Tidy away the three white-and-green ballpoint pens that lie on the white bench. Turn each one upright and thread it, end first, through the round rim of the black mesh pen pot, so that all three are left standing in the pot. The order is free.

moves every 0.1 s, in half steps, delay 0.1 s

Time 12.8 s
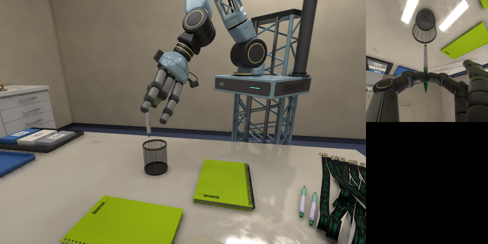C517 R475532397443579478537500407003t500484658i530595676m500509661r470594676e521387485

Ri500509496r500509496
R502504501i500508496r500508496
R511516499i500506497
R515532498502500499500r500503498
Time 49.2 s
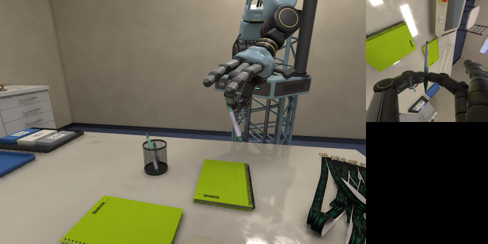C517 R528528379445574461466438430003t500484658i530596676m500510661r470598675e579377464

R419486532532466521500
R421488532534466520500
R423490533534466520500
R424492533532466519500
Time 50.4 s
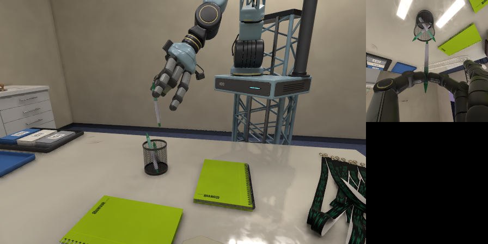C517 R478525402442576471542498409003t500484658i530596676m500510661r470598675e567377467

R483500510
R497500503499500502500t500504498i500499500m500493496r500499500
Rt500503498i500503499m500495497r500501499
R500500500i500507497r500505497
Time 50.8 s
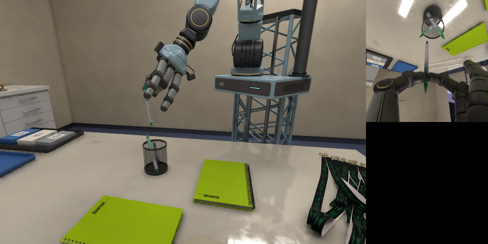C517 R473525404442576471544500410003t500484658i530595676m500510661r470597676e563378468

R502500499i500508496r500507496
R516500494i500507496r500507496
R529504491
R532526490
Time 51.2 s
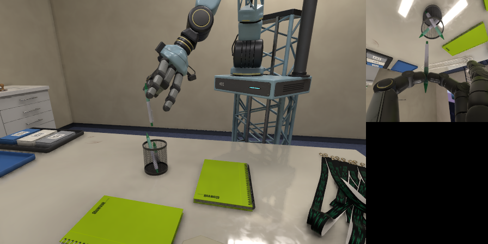C517 R475525404441576471544500410003t500484658i530603672m500510661r470603672e564378468

R524550494i500502499r500502499
R511566497
R505572497
R502574499
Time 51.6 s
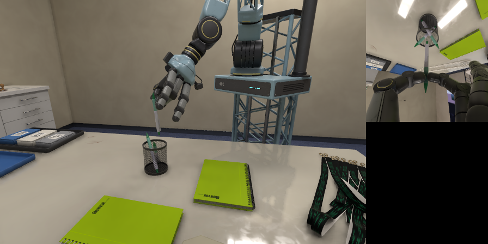C517 R480535402441576471544500410003t500484658i530606670m500510661r470606670e560381461

R500572500500498500500
R499570502i500498501r500498501
R499568502t500504498i500496502m500493496r500496503
R502560501t500503498m500495497r500497502
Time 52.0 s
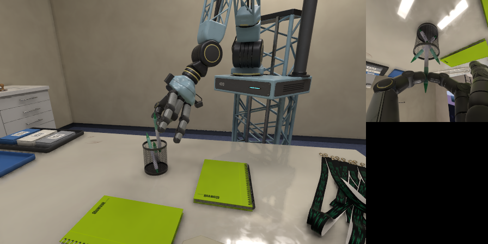C517 R480551402441576471544500410003t500484658i530606670m500510661r470606670e549390450

R502548501i500500501r500499500
R499532502i500502499r500502499
R500520500i500502498r500503498
hold
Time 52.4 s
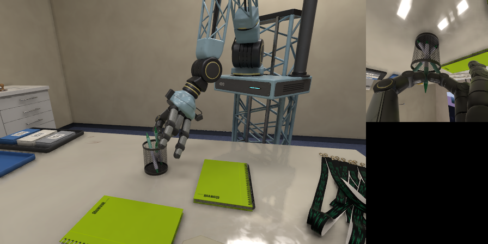C517 R480561402441576471544500410003t500484658i530605672m500510661r470604672e542397442

hold
hold
hold
Rt500502499i500501500m500497498r500501500
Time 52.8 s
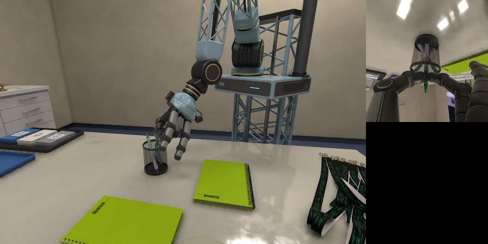C517 R480562402441576471544500410003t500484658i530606670m500510661r470606670e542398442

Rt500501500m500499500r500501500
Rt500499500i500499500m500501500r500499500
hold
Rt500498500m500502500
Rt500496500i500509495m500506500r500509495
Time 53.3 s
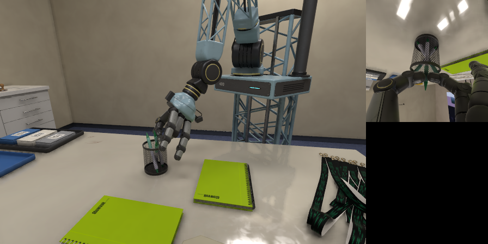C517 R480562402441576471544500410004t500484658i530605670m500511661r470605671e542398442

Rt500493500i500514492m500508500r500514491
Rt500492499i500514491m500509499r500513491
Rt500495499i500509493r500509492
Rt500498500i500505495r500506495
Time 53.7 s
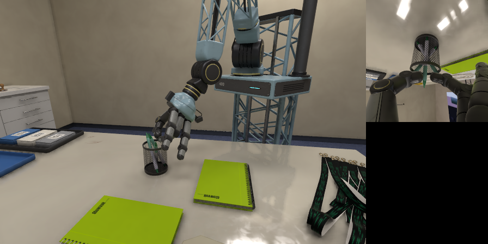C517 R480562402441576471544500410017t500478658i530618662m500518661r470618663e542398442

Ri500504497
Rr500502498
Rr500501499
hold
hold
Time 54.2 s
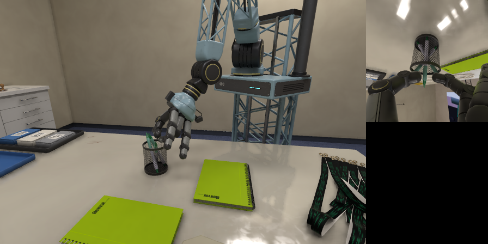C517 R480562402441576471544500410023t500476658i530624657m500521660r470625657e542398442

hold
hold
hold
R500498500
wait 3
R499486502t500497500m500504500
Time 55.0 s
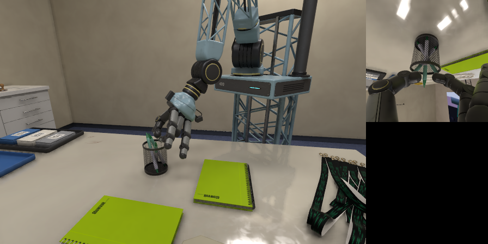C517 R480562402441576471544500410023t500476658i530624657m500522660r470625657e542398442

R501466502t500493500m500507500
R503440503t500490500m500510500
R504420501t500489502m500511502
R503408503t500489506m500511506
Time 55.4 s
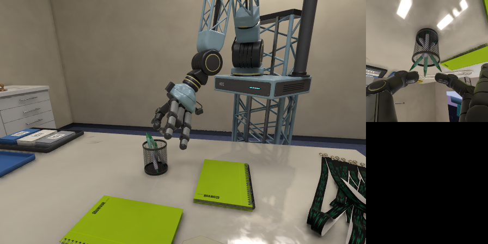C517 R480553403441576471545500411038t500469658i530624657m500530660r470625657e547392447

R505406504
R506408502e566452570
R506414502
R505434504
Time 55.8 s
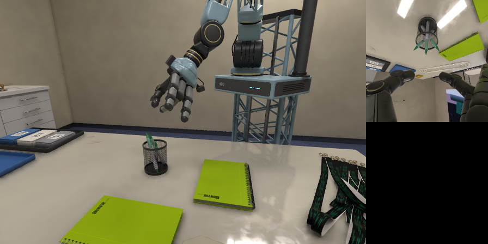C517 R482533403442576470545500411056t500459664i530624657m500539666r470625657e561381462

R504458501
R500482500
R498494499
R500500500
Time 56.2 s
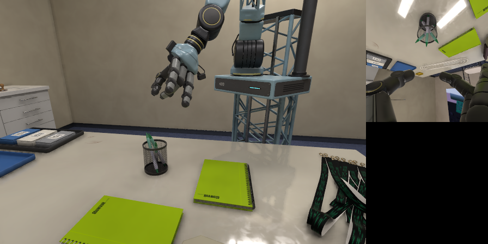C517 R482525404442576471545500411056t500459664i530624657m500539666r470625657e569376469

hold
hold
hold
hold
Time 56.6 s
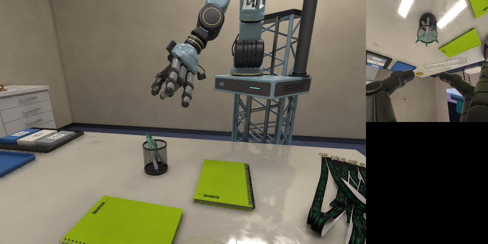C517 R482525403441576471545500410056t500459664i530624657m500539666r470625657e569376469

hold
hold
hold
hold
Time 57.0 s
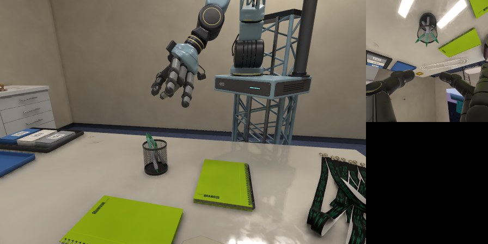C517 R482525403441576471544500410056t500459664i530624657m500539666r470625657e569376469

hold
hold
hold
hold
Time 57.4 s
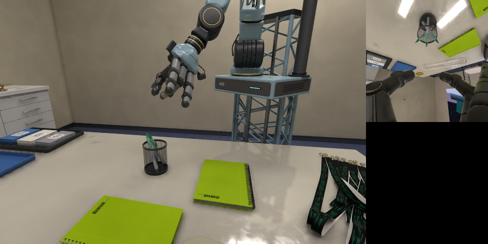C517 R482525403441576471544500410056t500459664i530624657m500539666r470625657e569376469

done
